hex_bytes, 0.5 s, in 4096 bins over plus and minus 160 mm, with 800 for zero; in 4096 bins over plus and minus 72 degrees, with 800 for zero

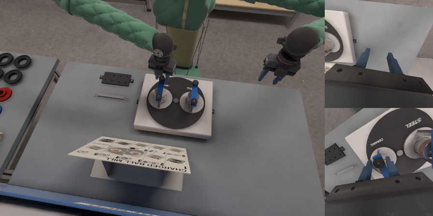R 2 721 521, 0 100 1, 93 0 -37, 39. L 446 641 457, 0 100 0, 96 0 -29, 50. Base. Camera 903, 0 89 45, 100 0 0

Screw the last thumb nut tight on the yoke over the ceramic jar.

8047F97FE7FC7FC191A5B8008008008008008008C4800800800
